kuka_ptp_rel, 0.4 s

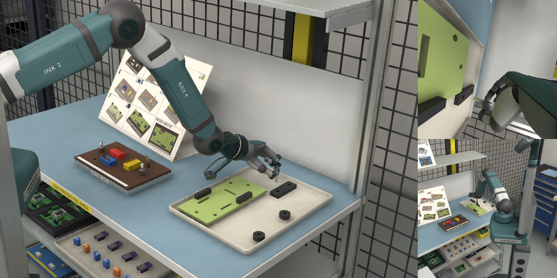R joints 63 60 92 -37 -63, 363 -644 919, -20 -79 -58, 95 -30 7, 0, tips 18 35 106, 19 54 107, 7 44 68. Torso joints 718. Base. Camera -906 -447 1608, 91 -1 -42, 0 -100 1

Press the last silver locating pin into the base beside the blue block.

PTP_REL {A1 0.16, A2 2.91, A3 -2.19, A4 -0.93, A5 -1.80}
GRIP(0.2)
